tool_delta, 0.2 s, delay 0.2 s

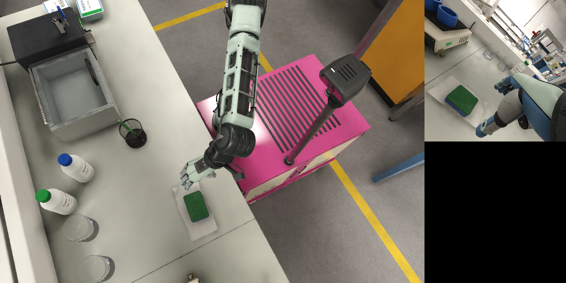R -32 849 226, 0 100 -1, -92 0 -39, 77, tips 13 -5 105, 18 84 105, 3 84 105, -10 84 102, -24 84 88. Camera 1027, 1 92 39, 100 -1 0

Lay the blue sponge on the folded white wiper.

R510507516500500501504t500495499i500505499m500505500r500505500l500504498
